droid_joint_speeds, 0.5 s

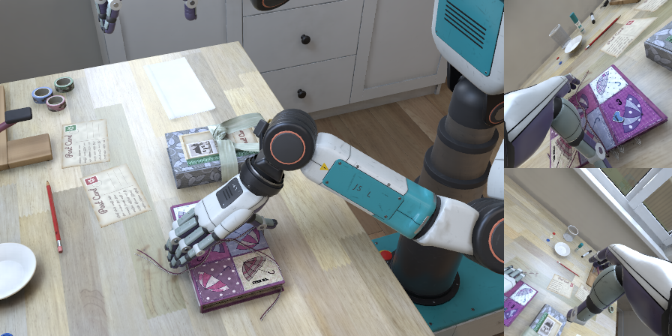R joints 83 -3 -31 81 19 -115 35, 635 15 337, 0 0 -100, 100 0 0, 93, tips 15 -10 122, 21 103 119, 4 105 123, -13 105 119, -28 101 98. L joints 39 29 -33 104 23 -85 36, 588 162 16, -2 0 -100, -100 0 2, 93, tips 15 35 106, 22 -129 100, 4 -130 105, -13 -129 102, -31 -122 79. Torso joints 305. Camera 741 731 708, -25 -70 -67, -94 34 0

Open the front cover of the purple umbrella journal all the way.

[0.00, 0.00, 0.00, 0.00, 0.00, 0.00, 0.00, 0.00, 0.000, 0.000, 0.000, 0.000, 0.000, 0.000, 0.000, 0.000, 0.000, 0.000, 0.000, 0.000, 0.000, 0.000, 0.000, 0.15, 0.02, 0.07, 0.16, 0.19, -0.37, -0.02, 0.00, 0.000, 0.000, 0.000, 0.000, 0.000, 0.002, 0.000, 0.000, 0.000, 0.000, 0.000, 0.000, 0.000, -0.001, -0.002, 0.000]
